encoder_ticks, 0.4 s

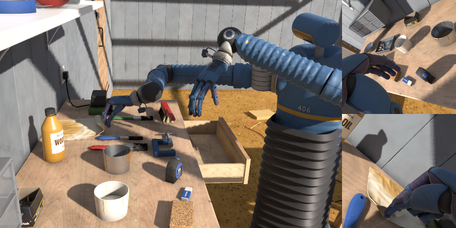R joints 89 68 -78 107 23 -95 87, 787 -589 212, 26 -37 -89, 52 -73 45, 0, tips 17 35 144, 15 45 143, 6 37 68, -9 36 58. L joints 109 13 -75 93 65 -99 74, 741 -139 386, 0 0 -100, -100 0 0, 116, tips 15 27 139, 23 -111 142, 6 -111 142, -10 -112 137. Torso joints 242. Camera 1622 431 742, -73 -59 -35, -64 77 3
3059,2820,1166,3267,2315,968,3041,0,17,35,144,15,45,143,6,37,68,-9,36,58,3287,2196,1193,3103,2783,924,2895,116,15,27,139,23,-111,142,6,-111,142,-10,-112,137,242

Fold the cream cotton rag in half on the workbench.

3033,2815,1144,3302,2260,948,3088,1,18,62,139,20,21,128,6,37,68,-9,35,59,3288,2196,1193,3103,2783,924,2895,116,15,27,139,23,-111,142,6,-111,142,-10,-112,137,242
